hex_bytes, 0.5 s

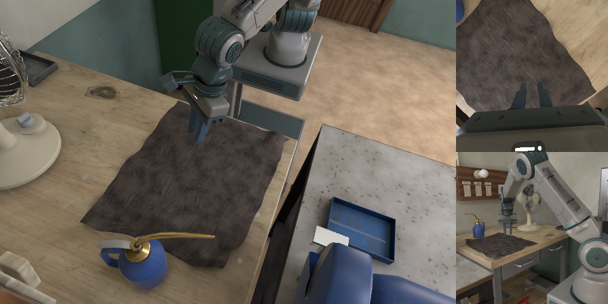R -32 516 446, -18 98 -12, -54 0 84, 23. Camera 590, 6 79 60, 100 -8 0

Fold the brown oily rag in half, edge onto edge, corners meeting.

93327E83F7F09CC802A53
